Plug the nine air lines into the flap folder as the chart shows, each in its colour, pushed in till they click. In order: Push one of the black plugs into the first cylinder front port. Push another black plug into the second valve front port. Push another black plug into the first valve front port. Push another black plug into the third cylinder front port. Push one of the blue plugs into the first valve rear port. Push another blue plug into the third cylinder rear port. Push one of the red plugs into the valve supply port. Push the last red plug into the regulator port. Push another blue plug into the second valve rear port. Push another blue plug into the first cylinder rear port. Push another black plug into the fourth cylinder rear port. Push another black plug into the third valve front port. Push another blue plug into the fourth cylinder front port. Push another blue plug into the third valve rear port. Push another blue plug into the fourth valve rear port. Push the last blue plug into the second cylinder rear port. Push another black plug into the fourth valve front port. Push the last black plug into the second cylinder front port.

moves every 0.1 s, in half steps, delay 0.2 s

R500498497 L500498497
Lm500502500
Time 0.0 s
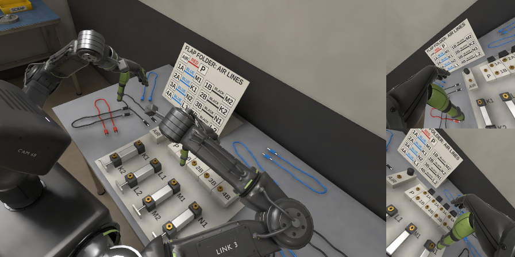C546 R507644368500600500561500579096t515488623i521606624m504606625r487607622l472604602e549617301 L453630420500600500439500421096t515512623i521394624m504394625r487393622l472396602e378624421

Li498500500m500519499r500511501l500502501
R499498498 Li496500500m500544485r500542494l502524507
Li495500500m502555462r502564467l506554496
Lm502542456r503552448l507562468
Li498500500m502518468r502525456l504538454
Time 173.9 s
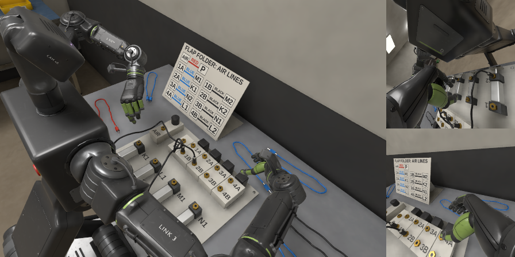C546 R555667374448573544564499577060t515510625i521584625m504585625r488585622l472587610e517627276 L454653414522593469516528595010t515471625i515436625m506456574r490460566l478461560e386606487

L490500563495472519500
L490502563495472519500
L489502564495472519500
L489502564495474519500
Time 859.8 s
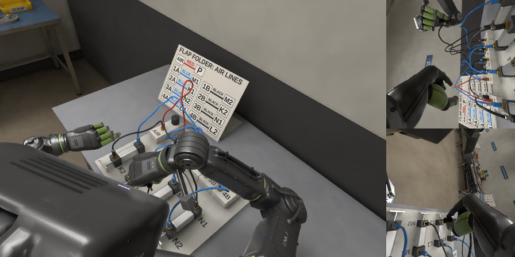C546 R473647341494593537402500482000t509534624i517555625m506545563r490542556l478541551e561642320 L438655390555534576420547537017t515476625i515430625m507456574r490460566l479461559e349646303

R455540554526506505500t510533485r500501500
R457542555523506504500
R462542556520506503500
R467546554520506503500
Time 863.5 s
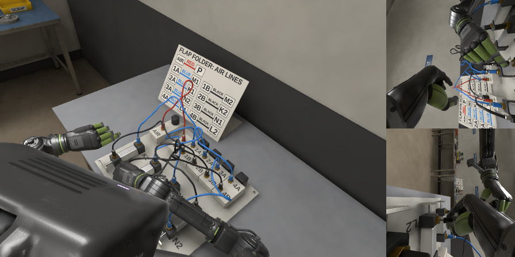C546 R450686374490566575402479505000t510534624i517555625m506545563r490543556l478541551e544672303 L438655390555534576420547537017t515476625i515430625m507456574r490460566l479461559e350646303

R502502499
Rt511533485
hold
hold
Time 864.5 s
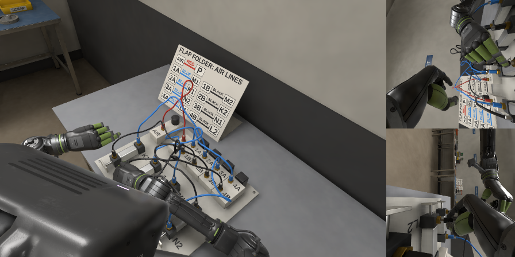C546 R450687374490565575402479505000t509534624i517555625m506545563r490543556l478541551e544672303 L438655390555534576420547537017t515476625i515430625m507456574r490460566l479461559e350646303

hold
hold
hold
R502504499
R502506499
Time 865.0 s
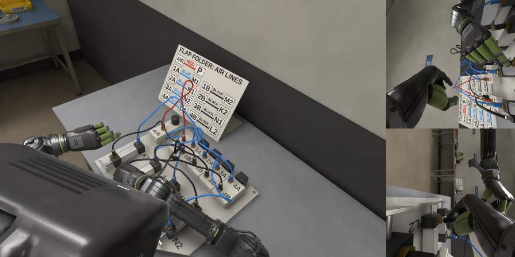C546 R450687374490565575402479505000t509534624i517555625m506545563r490543556l478541551e544672302 L438655390555534576420547537017t515476625i515430625m507456574r490460566l479461559e350646303

R502510499498500501500
R504514499499500503500
R504518499
R504520499498500501500
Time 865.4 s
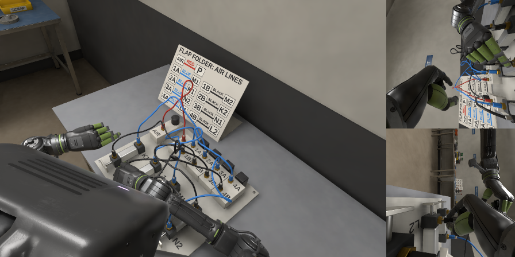C546 R450687374489565575403478505000t509534623i517555625m506545563r490543556l478541551e544672302 L438654390555534576420547537017t515476625i515430625m507456574r490460566l479461559e350646303

R504522499498500501500
R504524499t514533485i506470484
R504524500496502500500
hold
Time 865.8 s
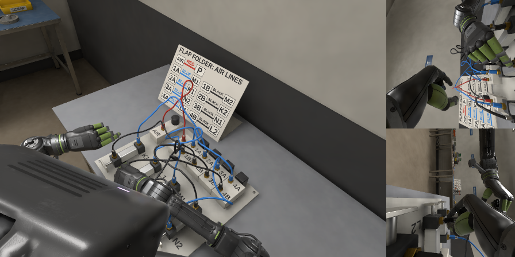C546 R450689374487564576403476504000t507535623i517555625m506545562r490543556l478541551e544673301 L438654390555534576420547537017t515476625i515430625m507456574r490460566l479461559e350646303

R503516501497500499500
hold
hold
R503508501
R503502501
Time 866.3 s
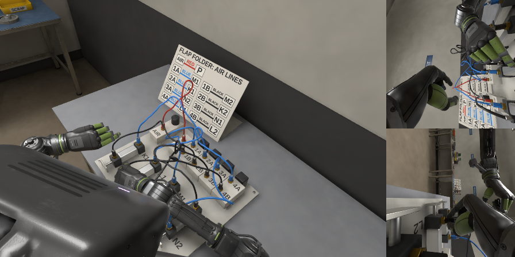C546 R450690374487565575403476504000t507535623i516555625m506545562r490543556l478541551e544673300 L438654390555534576420547537017t515476625i515430625m507456574r490460566l479461559e350646303

R503496501
R503494501
R502494499
hold
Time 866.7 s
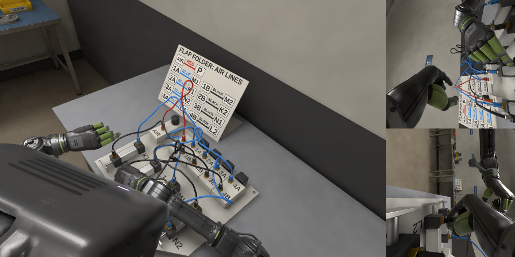C546 R450689374488566574403476505000t509535623i516555625m506545562r490543556l478541551e545673301 L438655390555534576420547537017t515476625i515430625m507456574r490460566l479461559e350646303

hold
hold
R502498499501500502500t511526490i505477489 L489490494t500502500i500499500
R502500499t503509498i501492497 L474484489t500503500i500497500
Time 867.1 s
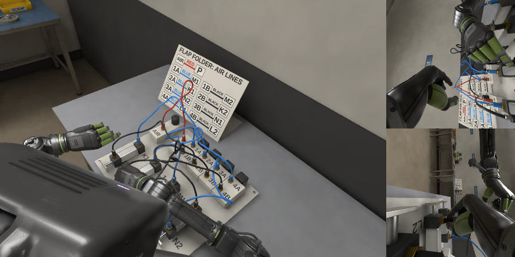C546 R450689374488566574403477505000t509534624i516555625m506545562r490543556l478541551e545673301 L438655390555534576420547537017t515476625i515430625m507456574r490460566l479461559e350646303

Rt500499500i500501500 L467482487t500503500
R501500497t500497500i500503500 L468482489t500504500i500496500
R503496492t501495500i500505500 L470480490
R504490483t504492500i499511499m500499505r500499502l500499501 L470480490t500504500i500497500
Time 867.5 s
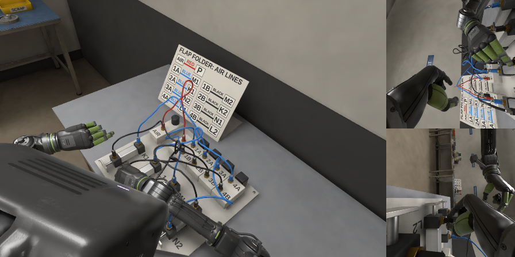C546 R450689374487566574403476505003t508532624i516556626m506545562r490543556l478541551e545673301 L432652388555534576420547537021t515478625i515428626m507456574r490460566l479461559e347643300

R505488479t505494500r500498506l500498505 L470480488
R504484477499500498500t505498500i499506500m500499508r500499505l500499504 L470480488t500503500i500497500e490488480
R505468468495498491500t503501500r500499503l500499503 L472480487
R507448457490494487500m500501504r500500502l500500502 L470482490t500503500i500497500
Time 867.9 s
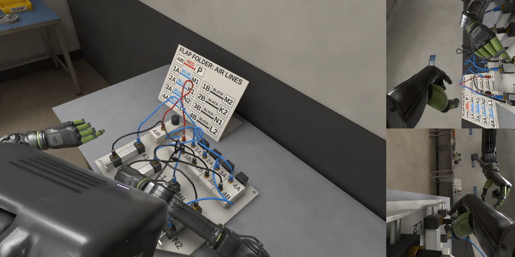C546 R451688371487566574403476505015t513525624i515566625m506544567r490541560l478540554e546673300 L425648386555534576420547537027t515482625i515425626m507456574r490460566l479461559e343638296

R506436455489492483500i500499500m500500502r500500502 L470482490
R506432459488492481500t501499501i500501500m500500502r500500502 L472482489i500498500
R506428466488494481500m500500502r500500502l501500502 L484488491
R508430471489494483500m500500502r500500502
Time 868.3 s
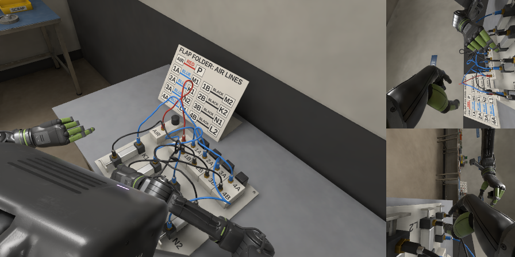C546 R452677362492571569401487502014t515527624i515567625m506543572r490541563l478540557e547669304 L418644384555534576420547537031t515485625i515422626m507456574r490460566l479461559e341634292

R505456481491496488500
R503484492r500499501l500500501
Rr500499501
hold
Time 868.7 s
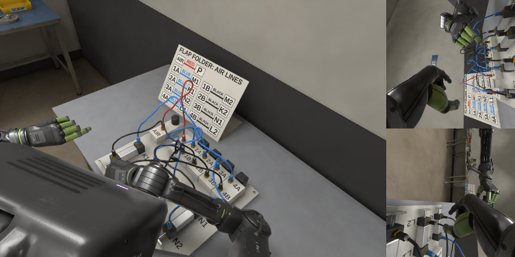C546 R453666357497577564400497499016t515525625i515569625m506543574r490541565l479540558e545661315 L417644384555534576420547537032t515485625i515421626m507456574r490460566l479461559e340633291

L501496497
hold
hold
L504496499
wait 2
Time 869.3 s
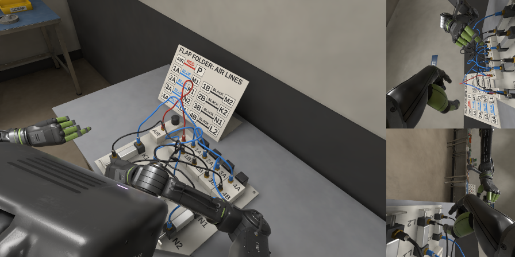C546 R453666357497577564400497499016t515525625i515569625m506543574r490540566l479540559e545661315 L417643384555534576420547537032t515485625i515421626m507456574r490460566l479461559e340632291

hold
R509470486494496496500t500498500i500502500
R520442473488494492500t500496500i500504500
R529436465486492491500 L501498497
R537446462482492492500t500496500i500504500
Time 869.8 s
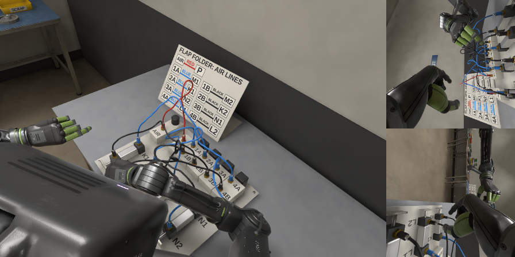C546 R454664356497578563400498498016t515525625i515569625m506543574r490540566l479540559e545659316 L417643384555534576420547537032t515485625i515421626m507456574r490460566l479461559e340632291

R547454460481492495500
R553462460479492495500t500496500i500504500
R559466458476492499500
R564470456477494501500t500495500i500504500
